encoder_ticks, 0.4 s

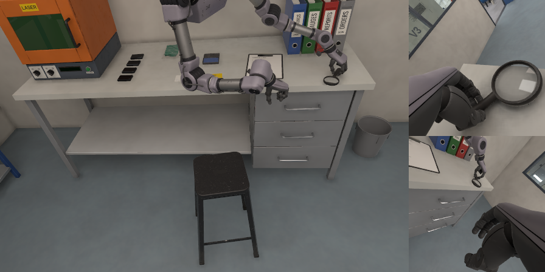R joints 5 5 99 -143 85 122, 435 -101 1011, 0 0 -100, 48 88 0, 38, tips 15 20 124, 23 73 125, 5 74 126, -11 40 66, -27 38 60. L joints 26 27 39 -138 35 140, 593 450 897, 1 15 -99, -100 8 0, 14, tips 14 -33 124, 22 -62 125, 5 -63 125, -12 -41 58, -27 -38 53. Torso joints 643. Base. Camera 788 -1128 1773, -45 59 -67, 84 54 -9
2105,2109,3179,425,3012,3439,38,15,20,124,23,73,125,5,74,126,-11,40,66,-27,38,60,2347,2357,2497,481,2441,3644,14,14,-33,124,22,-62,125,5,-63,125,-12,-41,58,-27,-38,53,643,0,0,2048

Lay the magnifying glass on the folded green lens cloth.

2105,2109,3178,425,3012,3439,38,15,20,124,23,74,125,5,73,126,-11,41,66,-27,38,60,2341,2361,2518,471,2455,3661,0,19,-66,109,21,-44,119,5,-47,118,-12,-42,56,-27,-39,51,643,0,0,2048
